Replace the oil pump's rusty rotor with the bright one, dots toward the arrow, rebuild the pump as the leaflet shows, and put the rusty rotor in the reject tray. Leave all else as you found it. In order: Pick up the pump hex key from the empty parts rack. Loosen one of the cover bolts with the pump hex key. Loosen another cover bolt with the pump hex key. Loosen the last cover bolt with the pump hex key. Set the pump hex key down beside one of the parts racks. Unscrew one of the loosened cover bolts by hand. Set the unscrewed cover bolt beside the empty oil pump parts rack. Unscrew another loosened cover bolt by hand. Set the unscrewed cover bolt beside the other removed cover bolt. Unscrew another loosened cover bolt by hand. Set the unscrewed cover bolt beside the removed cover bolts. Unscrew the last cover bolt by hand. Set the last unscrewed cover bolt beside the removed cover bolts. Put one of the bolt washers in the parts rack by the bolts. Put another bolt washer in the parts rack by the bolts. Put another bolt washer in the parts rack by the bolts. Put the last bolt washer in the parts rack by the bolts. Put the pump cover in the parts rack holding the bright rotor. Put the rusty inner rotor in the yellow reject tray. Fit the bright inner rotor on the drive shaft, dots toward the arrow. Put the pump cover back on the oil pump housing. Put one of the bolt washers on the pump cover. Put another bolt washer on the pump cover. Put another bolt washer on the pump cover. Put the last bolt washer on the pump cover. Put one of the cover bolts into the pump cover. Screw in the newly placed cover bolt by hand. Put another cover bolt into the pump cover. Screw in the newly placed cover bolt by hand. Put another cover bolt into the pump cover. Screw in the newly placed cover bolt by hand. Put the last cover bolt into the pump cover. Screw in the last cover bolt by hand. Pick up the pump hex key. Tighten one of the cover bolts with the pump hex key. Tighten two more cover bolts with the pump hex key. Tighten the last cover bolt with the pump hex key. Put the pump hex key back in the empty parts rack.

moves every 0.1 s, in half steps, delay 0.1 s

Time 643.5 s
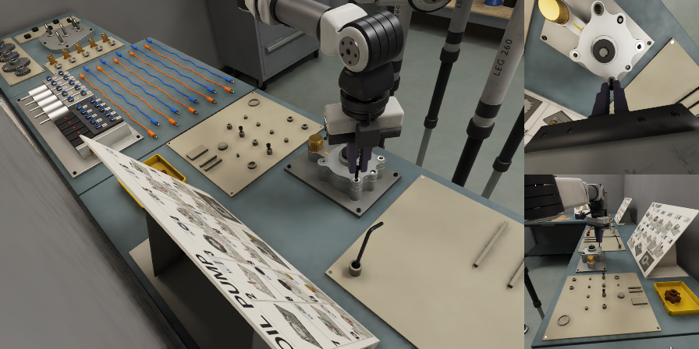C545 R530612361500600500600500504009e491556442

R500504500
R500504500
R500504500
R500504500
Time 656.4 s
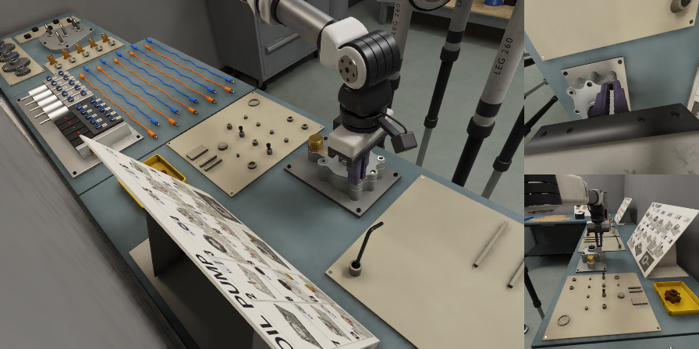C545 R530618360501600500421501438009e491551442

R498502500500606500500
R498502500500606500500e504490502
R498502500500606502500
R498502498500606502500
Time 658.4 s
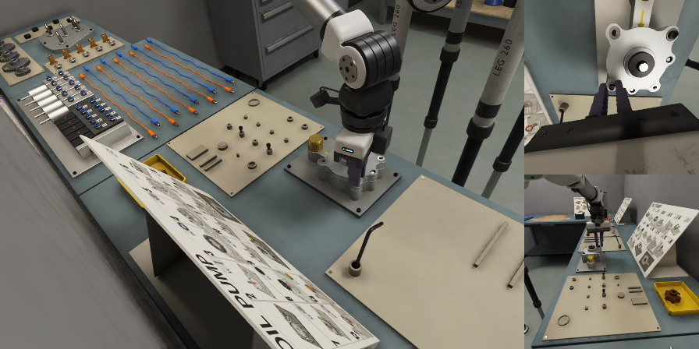C545 R530619361500600499553501585015e496534441

R500500500500496500500
R500500500500476500500
R500500500500450500500
R500500500500422500500e490528502
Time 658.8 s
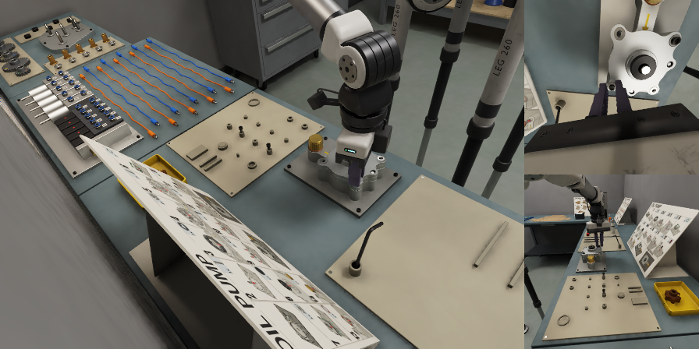C545 R529618361500600499542501591015e496535441

R500500500500404500500
R500500500500396500500
R500500500500394500500
R500500500500394500500
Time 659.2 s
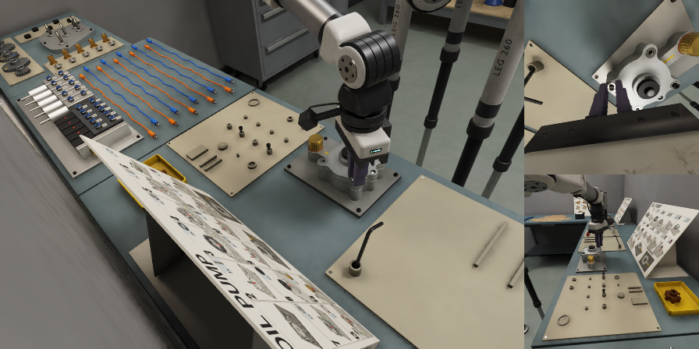C545 R529618360501600500471501596015e494541442

R500500500500394500500
R500500500500394500500
R500500500500392500500
R500500500500392500500
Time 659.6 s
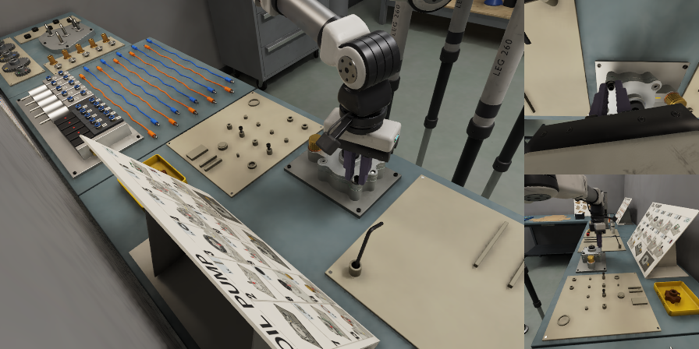C545 R529618360501600500411500546015e493545442

R500500500500394500500
R500500500500394500500
R500500500498394500500
R500500500500394500500
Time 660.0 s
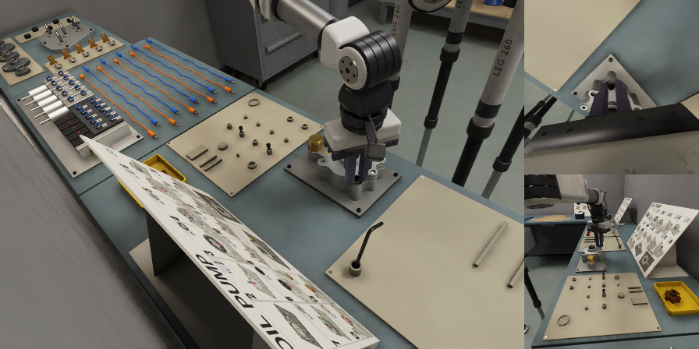C545 R529618360500600501405500467015e492549442

R500500500500394500500
R500500498500394500500
R500500500500394500500
R500500500500394500500e496522500
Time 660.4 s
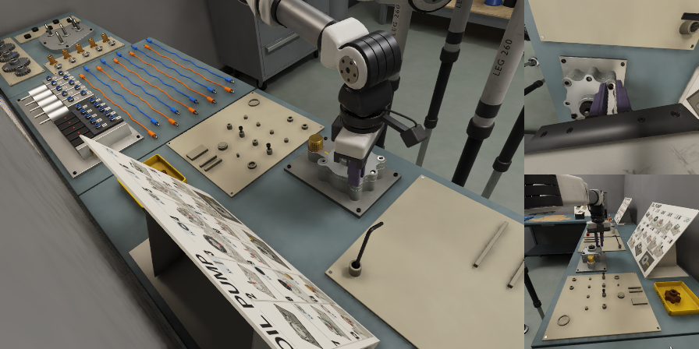C545 R529618360500600500457500410015e491552442

R500500500500394500500
R500500500500394500500
R500500500500392500500
R500500500500392500500
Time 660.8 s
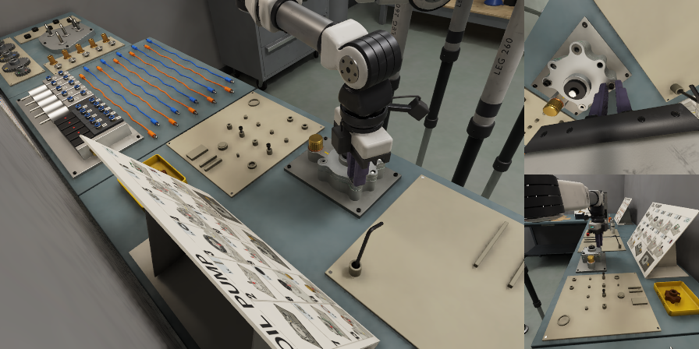C545 R530618360500600500536500407015e491556442

R500500500500394500500
R500500502500394500500
R500500502500398500500
R500500500500414500500
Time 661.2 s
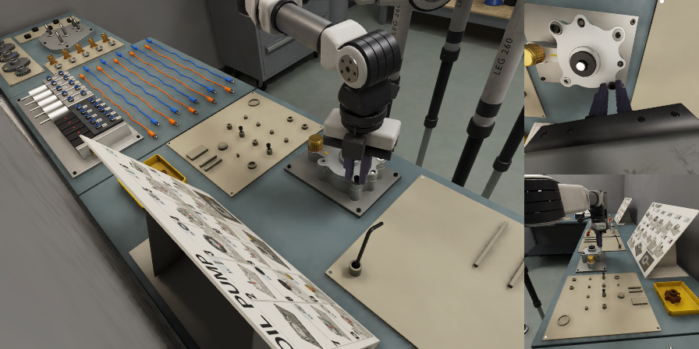C545 R530618361500600500592500461015e491558442

R500500498500436500500e500512498
R500500500500464500500
R500500500
hold
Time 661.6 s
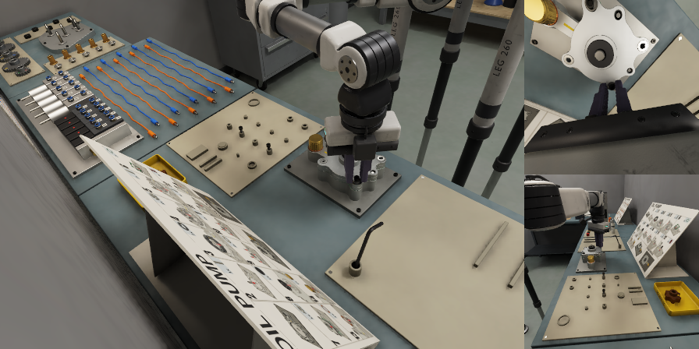C545 R529618361500600500600500500015e491560442

hold
R500500500500500500495
hold
R500500500500500500495
R498500500500500502497
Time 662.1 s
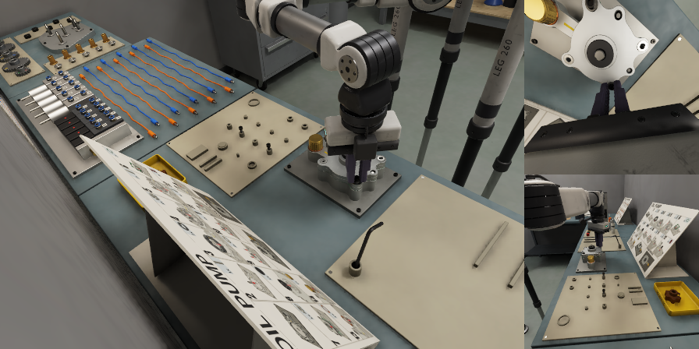C545 R530618361500600500600500500010e491560442

hold
R498500500500500500497
hold
R498500500500500500497
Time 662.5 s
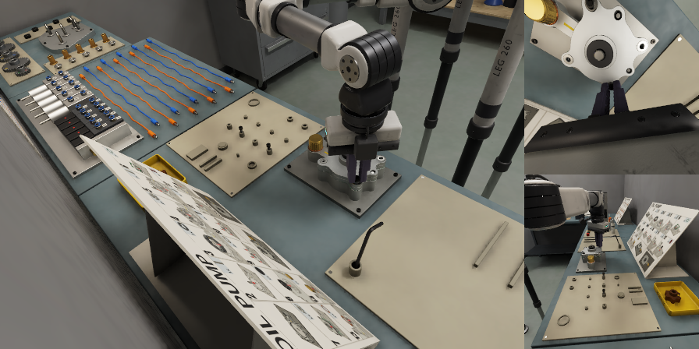C545 R530618361500600500600500500009e491560442

R498500500500506500500
R498500500500526500500
R498500500500550502500
R498500500500576502500
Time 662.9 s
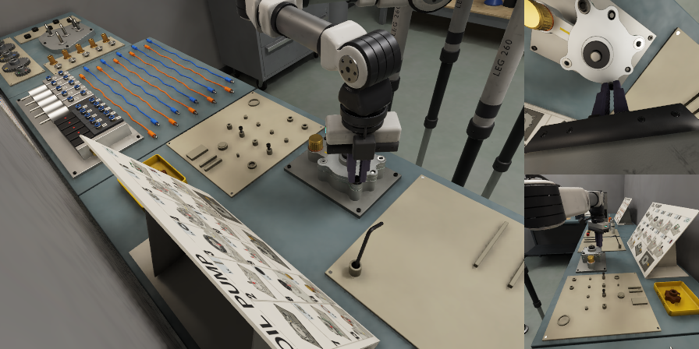C545 R530618361500600500599500487009e491560442

R498500500500598500500
R498500500500606500500
R498500500500608500500
R498500500500608500500
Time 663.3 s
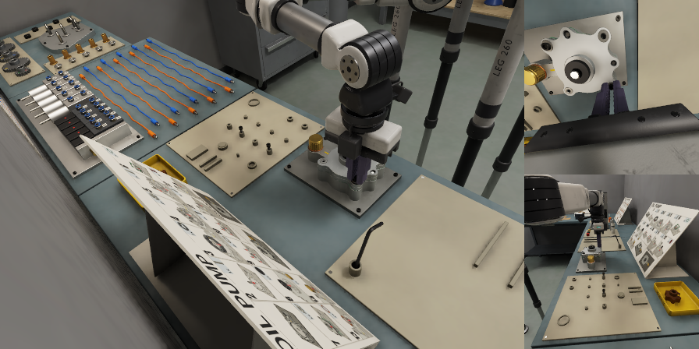C545 R530618360500600500567500425009e491557442

R498502500500608500500e500494500
R498500500500608500500
R498500500500608500500
R498500500500608500500
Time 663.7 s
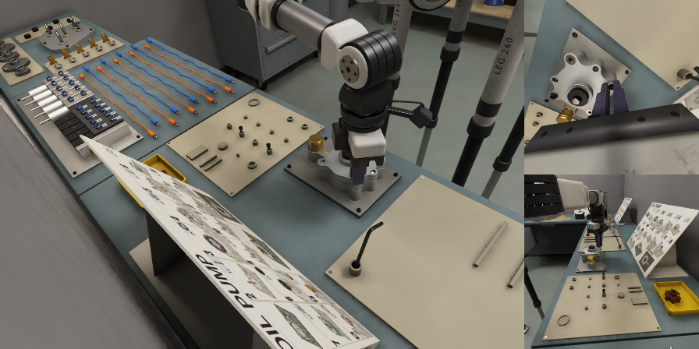C545 R530618360500600500492500400009e491555442

R498500500502608500500
R498500500502606500500
R498500500500606500500
R498500500500608502500
